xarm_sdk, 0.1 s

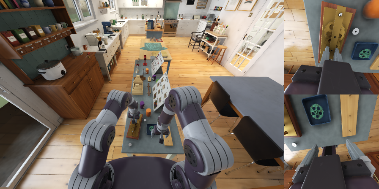R 323 -131 134, 0 0 -100, 0 -100 0, 94. L 477 66 90, -1 0 -100, -16 -99 0, 18. Base. Camera 25 -1 868, 72 0 -70, 0 -100 0
right.set_servo_cartesian([323.4, -131.1, 134.0, -179.8, 0.1, -0.1])
right.set_gripper_position(847)
left.set_servo_cartesian([476.8, 66.3, 90.0, 179.8, 0.4, -9.3])
left.set_gripper_position(161)
base.move(0.0, 0.0, 0.0)

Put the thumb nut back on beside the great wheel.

right.set_servo_cartesian([323.4, -130.8, 134.1, -179.8, 0.1, -0.1])
left.set_servo_cartesian([476.7, 65.9, 88.1, 179.8, 0.4, -9.1])
left.set_gripper_position(63)
base.move(0.1, -0.1, 0.0)
